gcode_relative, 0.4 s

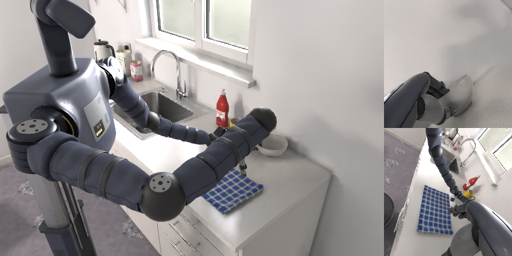R 539 -6 1222, 0 0 -100, -34 94 0, 96, tips 15 -13 123, 21 105 125, 4 106 126, -13 107 122, -28 104 102. L 661 452 956, 75 16 -65, -63 -13 -76, 6, tips 15 -37 125, 21 -60 126, 4 -56 126, -13 -64 122, -28 -75 109. Camera 498 -744 1789, -11 85 -52, 99 11 -3

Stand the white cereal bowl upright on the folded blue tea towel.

T2 G91 G1 X0.0 Y0.0 Z0.0 A0.0 B0.0 C0.0 S0.0
T2 M100 (thumb) 2.8 -24.6 -12.5
T2 M100 (index) -0.9 16.3 -6.1
T2 M100 (middle) -0.1 10.4 -4.4
T2 M100 (ring) 0.5 4.6 -1.4
T2 M100 (little) 0.0 1.7 0.0
